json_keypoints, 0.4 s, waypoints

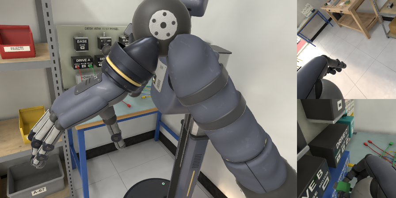R 252 -704 198, 19 -59 -79, -95 -31 0, 6, tips 16 32 124, 15 61 125, 6 45 62, -10 43 56, -22 42 51. L 389 470 442, 0 0 -100, -100 0 0, 96, tips 15 12 123, 21 -106 124, 4 -106 125, -13 -107 122, -28 -104 102. Base. Camera 360 731 666, -24 -86 -46, -97 22 9
{"right": {"points": [228.7, -633.9, 292.5, 264.4, -700.1, 198.1, 239.3, -708.2, 198.0], "thumb": [15.7, 31.9, 124.1], "index": [15.3, 61.3, 125.5], "middle": [6.3, 45.2, 62.2], "ring": [-10.5, 43.2, 55.6], "little": [-22.1, 41.6, 50.7]}, "left": {"points": [388.7, 470.3, 561.6, 330.7, 470.2, 441.6, 446.7, 470.2, 441.6], "thumb": [15.0, 12.0, 123.1], "index": [21.1, -105.6, 124.2], "middle": [4.0, -106.2, 125.3], "ring": [-12.6, -106.9, 121.5], "little": [-28.1, -104.4, 102.2]}, "base": [0.0, 0.0, 0.000]}

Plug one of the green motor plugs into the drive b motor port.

{"right": {"points": [230.9, -636.5, 291.5, 263.5, -703.8, 197.1, 244.5, -709.9, 197.1], "thumb": [17.7, 49.9, 118.1], "index": [18.4, 42.3, 118.5], "ring": [-10.7, 43.5, 55.5], "little": [-21.8, 42.0, 50.2]}, "left": {"points": [388.9, 470.3, 561.6, 330.9, 470.2, 441.6, 446.9, 470.2, 441.6]}}
